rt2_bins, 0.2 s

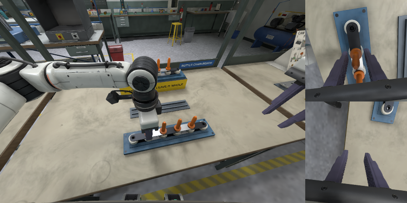R 335 -388 187, 0 0 -100, 98 20 0, 40. L 345 20 74, 0 0 -100, 98 21 0, 40. Base. Camera 150 0 452, 69 0 -72, 0 -100 0

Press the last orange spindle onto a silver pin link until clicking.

0 128 128 128 128 128 128 175 127 133 138 128 128 128 175 128 128 128
